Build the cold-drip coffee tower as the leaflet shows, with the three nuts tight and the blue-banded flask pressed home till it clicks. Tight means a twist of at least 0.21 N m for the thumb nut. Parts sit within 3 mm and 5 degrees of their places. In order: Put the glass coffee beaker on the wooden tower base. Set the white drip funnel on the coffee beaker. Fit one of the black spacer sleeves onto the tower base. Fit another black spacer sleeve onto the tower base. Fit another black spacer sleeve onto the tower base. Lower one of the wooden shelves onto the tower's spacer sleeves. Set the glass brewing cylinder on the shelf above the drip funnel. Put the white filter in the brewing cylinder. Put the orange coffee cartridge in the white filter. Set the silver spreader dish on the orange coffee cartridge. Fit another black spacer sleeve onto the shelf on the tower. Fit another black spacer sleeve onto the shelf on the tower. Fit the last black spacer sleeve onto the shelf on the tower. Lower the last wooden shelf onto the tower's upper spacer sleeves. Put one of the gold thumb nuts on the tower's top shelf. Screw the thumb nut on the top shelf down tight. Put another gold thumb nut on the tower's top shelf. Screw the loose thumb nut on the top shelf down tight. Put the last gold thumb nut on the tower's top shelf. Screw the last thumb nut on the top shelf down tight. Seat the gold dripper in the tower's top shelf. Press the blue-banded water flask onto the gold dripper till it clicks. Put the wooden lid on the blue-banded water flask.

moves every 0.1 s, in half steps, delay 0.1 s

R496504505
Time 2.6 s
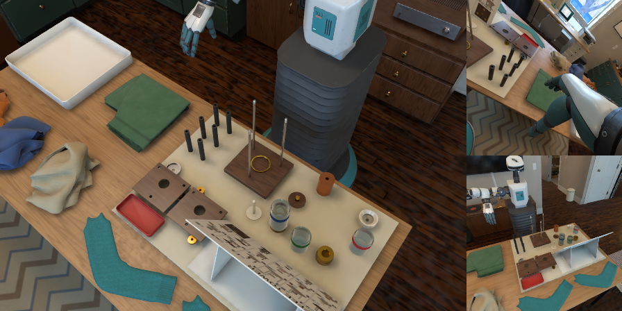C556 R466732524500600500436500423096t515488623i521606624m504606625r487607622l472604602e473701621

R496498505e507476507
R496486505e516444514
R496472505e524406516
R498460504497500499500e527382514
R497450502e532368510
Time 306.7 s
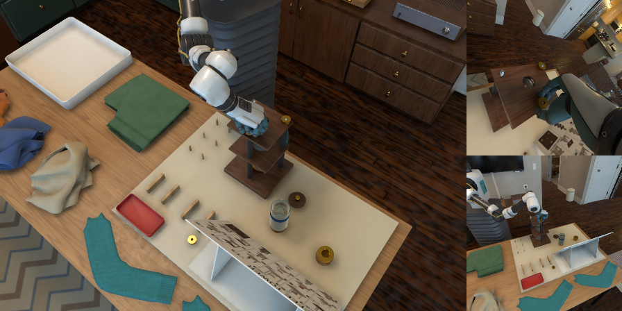C556 R504727426500600500600500503023t515527625i524565625m506565626r490540566l479540559e465712494

R500500504500520500500t501518495i499493498m500493497r500500498l500500498
R498500504500568500500t502530489i498489496m499489494r500500497
R500500504500594500500t503532488i498487496m499487494l501500497
R502500504500604500500i498486495m499485494r500500497
R504500502500608500500r500500497l501501498
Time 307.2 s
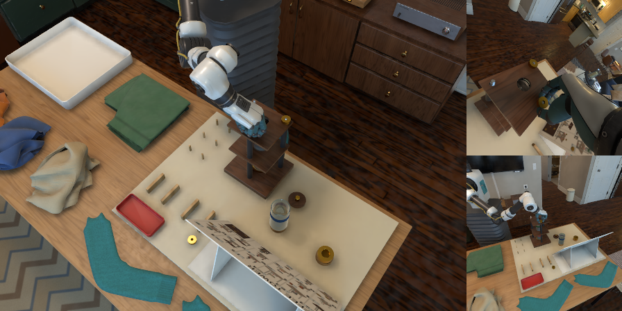C556 R504727426500600500593500462019t514530624i524564625m506564625r490540563l479540557e463718497

R504500500500612500500t505528489m500486494l500500498
R502500500500612502500t504526490i497488496m500487494r500500497l500500498
R502500500500612502500t504524492i497490497m500489495l500500498
R502500502500610502500t504522493m499490496r500501497l500501498
R502500502500610502500t504521493i498491497l500501498
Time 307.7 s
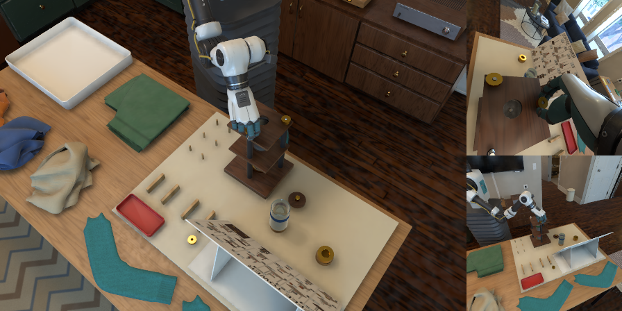C556 R504727426501600501517500401019t514529624i524564625m507563625r491540559l479540554e477728509

R502502502500610502500t503520493m499491496l500501498
R502502502500610504500t503520494m500492497r499501499
R502500502502608504500r499501499l500501499
R500500502502608502500t503524492i499490497m500490496
R500500502500588502500i499489497r500501499
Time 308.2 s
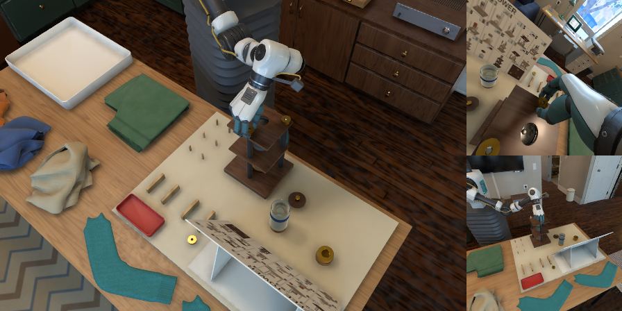C556 R504727426501600500426501432020t515529624i523564625m506563625r490542557l478542551e494719510

R500500502500548502500i499490497
Rr500501499
hold
Rt505522492i498491497
R500500502502500502500t503513497i499495499m500495498
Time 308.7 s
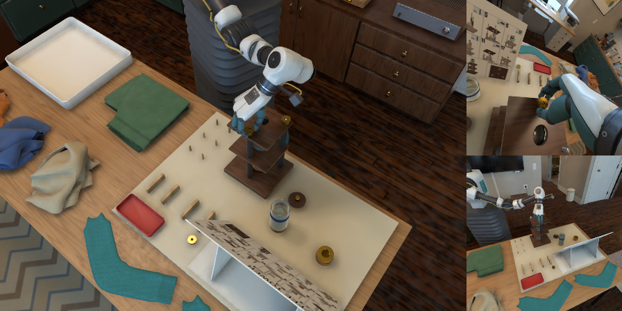C556 R504727426501600499409500458019t513529624i524563625m506563625r490543556l478542551e498710506

R500500504502504502500t500501500i500499500m500499500
R500500504502486500500t500498500i500502500m500502500
R502500502502444500500t500497500i500504500m500504500
R502502502500410500500t500496500i500506500m500506500r500499502l500499501
R500502504500394500500t501497500m500505500r500499504l500498503
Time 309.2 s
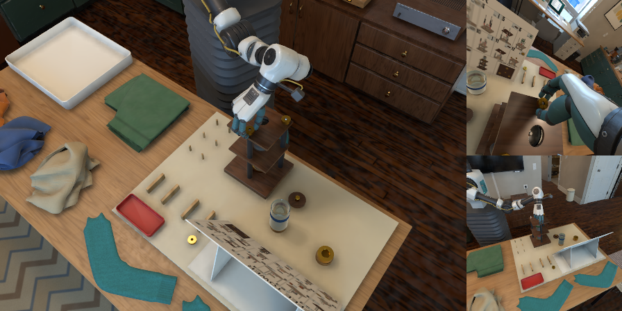C556 R504727426500600500422501437026t514525625i524566625m506566625r490543556l478542551e497713507

R500500504500390500500r500497505l501497504
R500500504498388500500t501500500m500501500r500499506l501499505
R500500504498388500500
R500500502500388500500r500500504l500500503
R502500502500390500500
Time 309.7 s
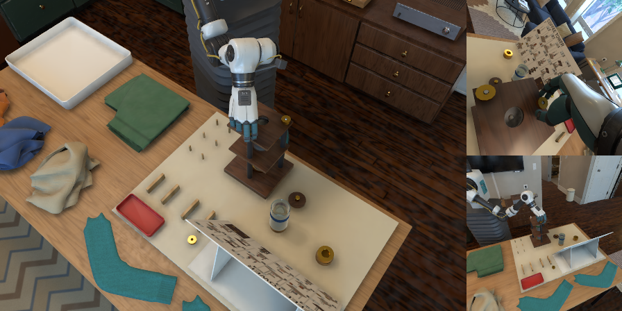C556 R504727426500600500512500401032t515524625i524570625m506570625r490540563l479540557e483727511

R502500502500388498500r500500502l500500502
R502500504502390498500
R500498504502390498500r500500501
R500500502502392498500t500506500i499495500m500495500
R500498502502392498500
